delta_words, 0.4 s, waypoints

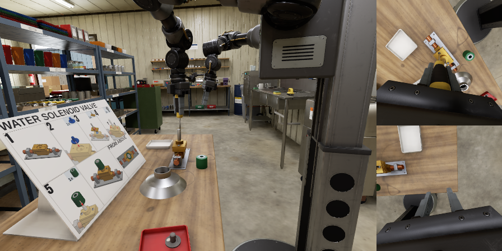R 82 133 1084, -24 97 -2, -6 0 100, 38. L -43 135 833, -1 100 -1, 53 0 -85, 29. Camera 336, -1 23 97, 100 3 0

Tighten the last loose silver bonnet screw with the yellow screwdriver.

R left 1 away 1 tipaway 0 L down 5 away 1 cw 56 close 29
